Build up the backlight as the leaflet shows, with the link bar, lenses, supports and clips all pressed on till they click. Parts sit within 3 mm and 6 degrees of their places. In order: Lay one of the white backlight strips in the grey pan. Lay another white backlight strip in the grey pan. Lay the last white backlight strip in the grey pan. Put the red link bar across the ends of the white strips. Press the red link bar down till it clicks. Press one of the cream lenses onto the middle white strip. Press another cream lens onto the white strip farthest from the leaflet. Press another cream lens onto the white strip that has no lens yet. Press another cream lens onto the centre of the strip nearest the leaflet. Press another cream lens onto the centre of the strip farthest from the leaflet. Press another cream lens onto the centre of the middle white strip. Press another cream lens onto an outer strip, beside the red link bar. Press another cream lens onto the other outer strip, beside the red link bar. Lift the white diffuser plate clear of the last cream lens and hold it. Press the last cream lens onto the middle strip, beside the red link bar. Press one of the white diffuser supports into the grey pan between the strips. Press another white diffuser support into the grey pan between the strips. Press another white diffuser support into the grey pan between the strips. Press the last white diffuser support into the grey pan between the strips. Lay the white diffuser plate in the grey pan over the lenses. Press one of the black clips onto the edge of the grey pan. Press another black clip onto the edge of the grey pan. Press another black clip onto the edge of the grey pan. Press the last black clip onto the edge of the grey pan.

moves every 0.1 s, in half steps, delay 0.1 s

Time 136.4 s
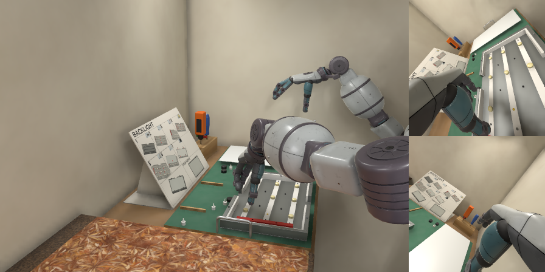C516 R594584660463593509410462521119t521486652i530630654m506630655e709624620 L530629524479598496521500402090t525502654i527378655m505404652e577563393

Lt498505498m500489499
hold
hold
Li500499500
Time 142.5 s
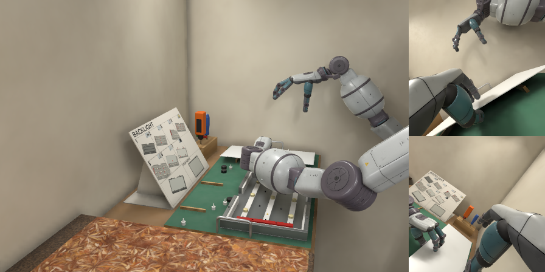C516 R594584660463593509410462521119t521486652i530630654m506630655e709624620 L565640637522571567478571433030t522467654i529416654m506416654e597608487

Lt499501500m500501500
Lt499500500i500503500m500505500
Lt500500499i500504500
Li500504500m500505500
Li500504500m500505500
Lt500502500i500504500m500505500
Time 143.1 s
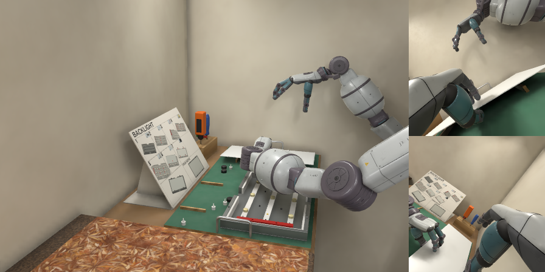C516 R594584660463593509410462521119t521486652i530630654m506630655e709624620 L565641637522571567478571433025t522466653i529420654m506421654e597608487

Lt500502501i500504500m500505500
Li500504500m500505500
Li500504500m500505500
Li500504500m500500499
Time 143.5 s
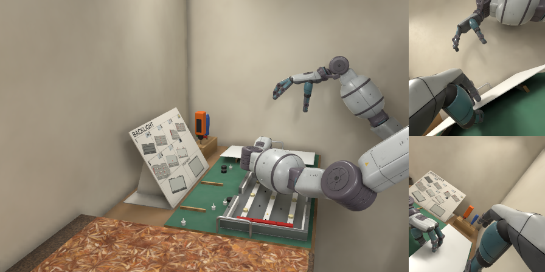C516 R594584660463593509410462521119t521486652i530630654m506630655e709624620 L565641638522571567478571433021t522467653i529425654m506427655e597608487

Li500505500m500500499
L500500500i500505500
L499494498t500497500i500501500m500501500
L495488486t501483496i500509496m500505498
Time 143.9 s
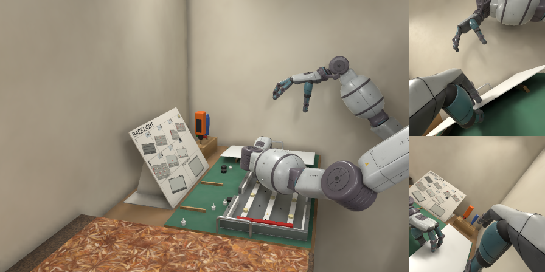C516 R594584660463593509410462521119t521486652i530630654m506630655e709624620 L565640638522570568478571433019t522467653i529429655m506427654e597609487

L490484473t503470491i500516493m501509496e483498468
L487482460t503468488i500520491m501511495e481498455
L485480454t502475490m501511494
L484476453500500497500t501478492i498521491m500513494
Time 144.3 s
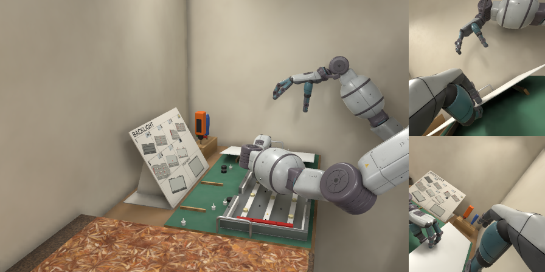C516 R594584660463593509410462521119t521486652i530630654m506630655e709624620 L564637633522570568478571433004t523455651i530432653m506429654e594609482

L486470456502502499500
L491462470503502498500
L495454486505500497500t503478491i504518492m501509496
L501452504508500497500t503475490i504520491m501510496e495496496
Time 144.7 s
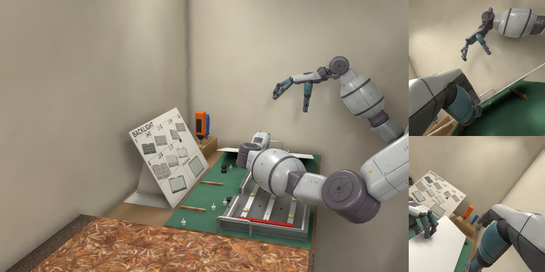C516 R594584660463593509410462521119t521486652i530630654m506630655e709624620 L561630624522567571479574436000t521455651i525435653m506433652e593610473

L503450515510500498500e497496510
L506452523514500495500e505500521
L507454527515500494500t503475490i503520491m500508497
L509458530514500495500
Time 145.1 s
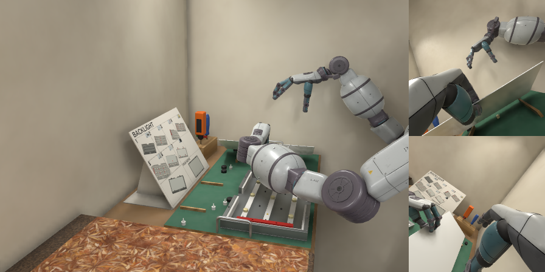C516 R594584660463593509410462521119t521486652i530630654m506630655e709624620 L562619627524561576481580442000t522453650i526437652m506436652e593610474

L510460532512500496500
L511458526509500496500
L507456517509500496500
L503452505
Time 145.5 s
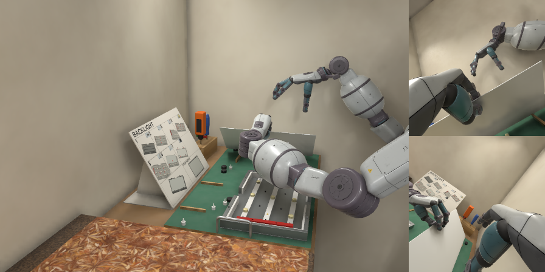C516 R594584660463593509410462521119t521486652i530630654m506630655e709624620 L564610634526553581484585450000t523453651i531437653m506437652e596610481

L498450494e483488490
L495454489e480486485
L496464491e485490489
L499480496e494496495
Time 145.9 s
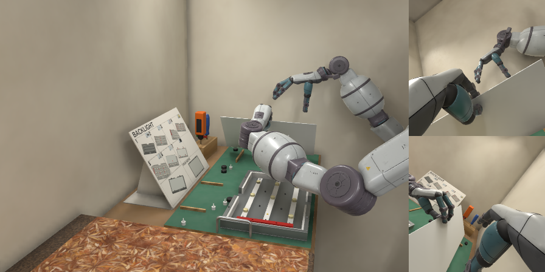C516 R594583660463593509410462521119t521486652i530630654m506630655e709624620 L564600633526551582485586451000t523453651i531437653m506436653e593608480

Le499500498
L500498500503500500500t500476491m501510495
hold
L502498499502500499500
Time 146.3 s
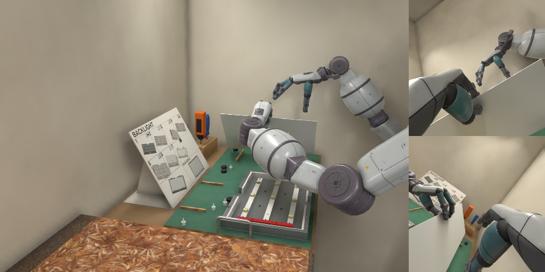C516 R594584660463593509410462521119t521486652i530630654m506630655e709624620 L563597633526551582484586452000t523453651i531437653m506436653e592608479

hold
hold
L497498492
L495496482500498500500
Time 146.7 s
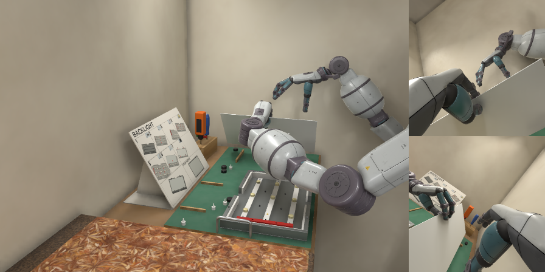C516 R594584660463593509410462521119t521486652i530630654m506630655e709624620 L564597633527550582485587452000t523452651i531437653m506435654e592608479

L491492467500496500500
L489488454502496499500
L485482437502494499500e492506437
L483480427503492500500e489504422
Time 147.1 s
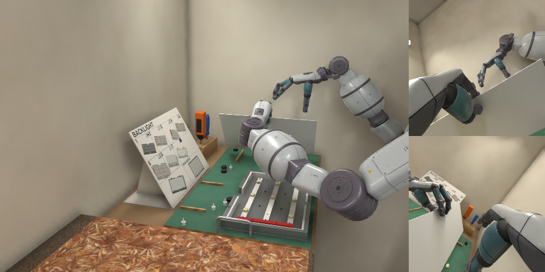C516 R594584660463593509410462521119t521486652i530630654m506630655e709624620 L562595627525550583486586452000t523452651i531437653m506435654e592609472

L477478416501492502500e492504415
L477480408500492500500i497521490m501511494e498506411
L476474404502490499500e500502407
L475472402502490499500
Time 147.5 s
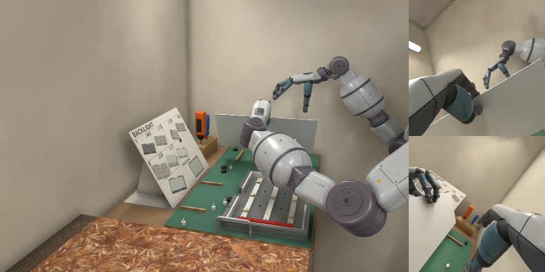C516 R594584660463593509410462521119t521486652i530630654m506630655e709624620 L557591609519551584489586451000t523452651i531437654m506435654e590610454

L476474404502492499500
L477474408502492499500
L477474408502490499500e506488415
L475474405500490500500
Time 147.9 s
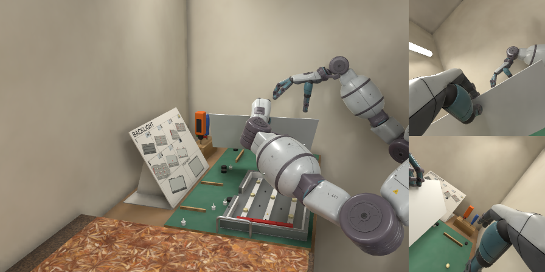C516 R594584660463593509410462521119t521486652i530630654m506630655e709624620 L552585589513550586493587450000t523453651i531437654m506436654e591609434

L474474404500490500500
L475474405502490499500
L475474405502490499500e518486421
L475476405502492499500e520482420
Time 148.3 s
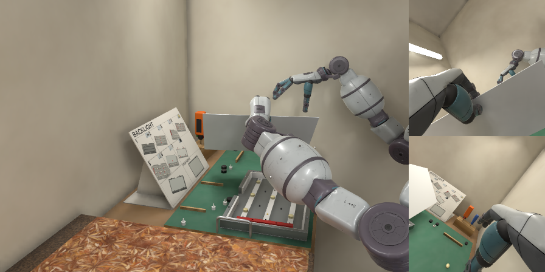C516 R594584660463593509410462521119t521486652i530630654m506630655e709624620 L546580568506550586497586450000t523453651i531437654m506436654e593606416

L475478405500490500500
L475480405501488502500
L475482402503488500500
L478486403502486499500e539482426
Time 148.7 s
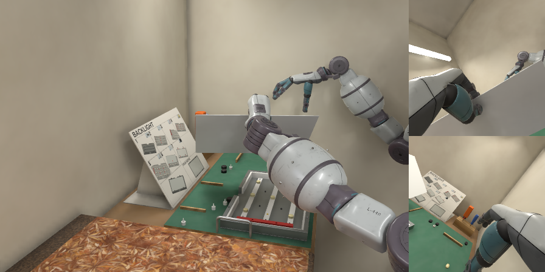C516 R594584660463593509410462521119t521486652i530630654m506630655e709624620 L540575548498550586501586450000t523453651i531437654m506436654e599602399

L478488403500484500500
L477492401500484500500
L478500403502482499500t500477491i498521489m501511493e553486436
L476504404502480499500
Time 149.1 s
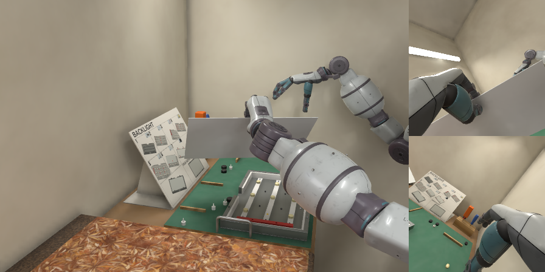C516 R594584660463593509410462521119t521486652i530630654m506630655e709624620 L535572526489550586507586450000t523453651i531437654m506436654e608598383

L476506404500480500500
L476510404500478500500e562492446
L476514404501476502500e565492449
L476516404501476502500
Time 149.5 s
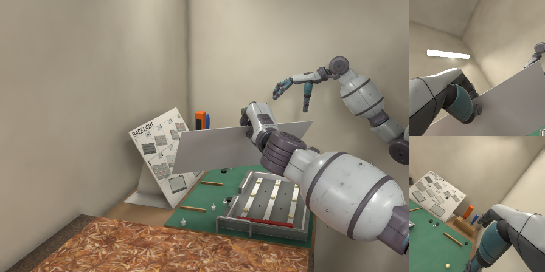C516 R594584660463593509410462521119t521486652i530630654m506630655e709624620 L529573505476550583515586452000t522453651i528437654m507436653e620595370

L476518404502476499500
L476520404502476499500
L476520407500474500500e562500471
L475518405500474500500e559496473
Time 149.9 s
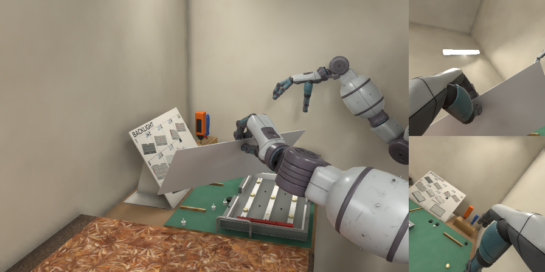C516 R594584660463593509410462521119t521486652i530630654m506630655e709624620 L524577485462550578523587456000t522453651i528437654m507436653e634595362

L476518404500474500500
L476520404500474500500
L476524404500474500500e555510491
L476522404500474500500e551510493
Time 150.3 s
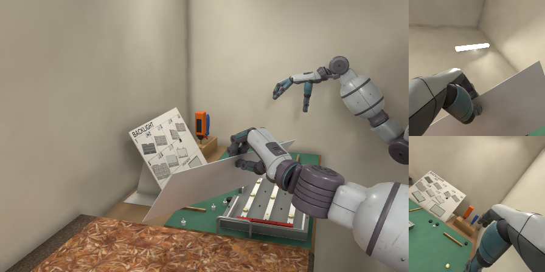C516 R594584660463593509410462521119t521486652i530630654m506630655e709624620 L518581464448550569531587460000t522453651i528437654m507436653e647595357

L478522406500474500500e548514498
L476522407500474500500e546516502
L478522413500476500500e540514504
L481518421501478502500e532512504
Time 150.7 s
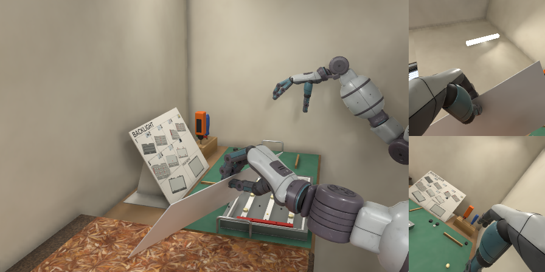C516 R594584660463593509410462521119t521486652i530630654m506630655e709624620 L513585443437550559538586467000t522453651i528437654m507436653e657597356

L484518433500482500500e525510504
L485516444500486500500e518510505
L490508461498488501500e513508505
L493510473500492500500e510506503
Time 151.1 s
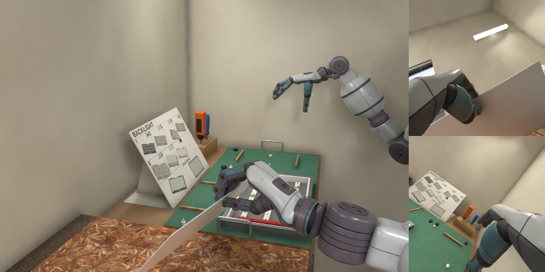C516 R594583660463592509410462521119t521486652i530630654m506630655e709624620 L509588428429550550541587472000t522453651i528437654m507436653e662598356

L495502486501496502500
L499502496
L500498500498498501500
hold
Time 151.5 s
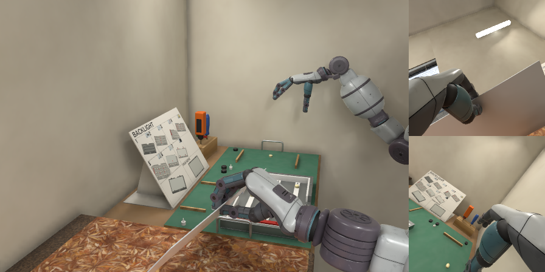C516 R594584660463593509410462521119t521486652i530630654m506630655e709624620 L508590424428550548542587473000t522453651i528437654m507436653e663600357

hold
hold
Ri499500500m500495500
Ri497500500m500471496
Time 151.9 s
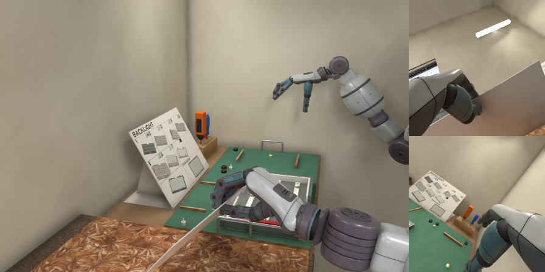C516 R594584660463593509410462521119t521486652i530630654m506630655e709624620 L508590424427550547543586473000t522453651i528437654m507436653e663599356

Ri494500499m501438475
Ri493500499m502437452
Rm502460449
Rm502485469
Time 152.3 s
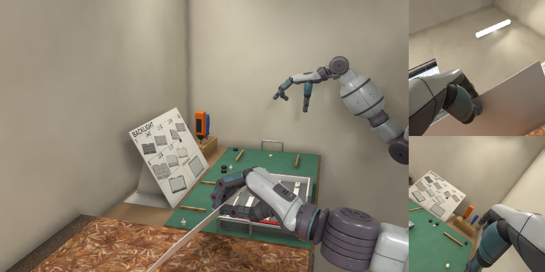C516 R594584660463593509410462521092t521486652i524629653m507570629e709624620 L508590424427550547543586473000t522453651i528437654m507436653e663599356

hold
Rm500498493
Rm500499494
hold
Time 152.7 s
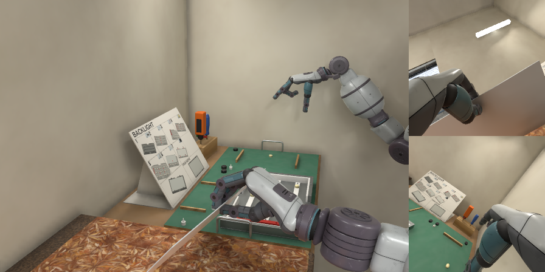C516 R594584660463593509410462521085t521486652i522629653m508555597e709624620 L508590424427550547543586473000t522453651i528437654m507436653e663599356

hold
hold
R494514502500498497500t500503501i500490502
R488528504498498494500t500507501i500486502
